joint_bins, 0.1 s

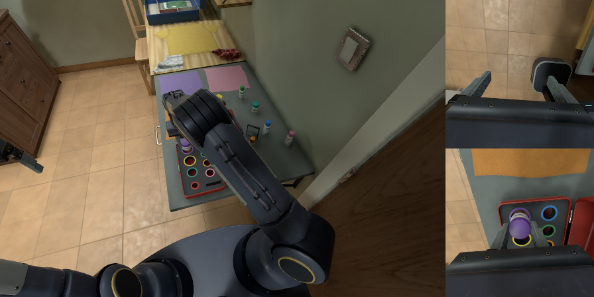R joints -40 71 -37 66 20 58 11, 567 7 867, 0 0 -100, 1 -100 0, 40. L joints 20 14 -6 82 -17 75 -23, 419 460 1073, 0 0 -100, 0 -100 0, 110. Torso joints 530. Base. Head -15 55. Camera 43 -17 1533, 55 -15 -82, -26 -97 0

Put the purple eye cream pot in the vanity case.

129 129 128 128 128 127 128 72 128 128 128 128 128 128 128 255 128 128 128 128 128 128
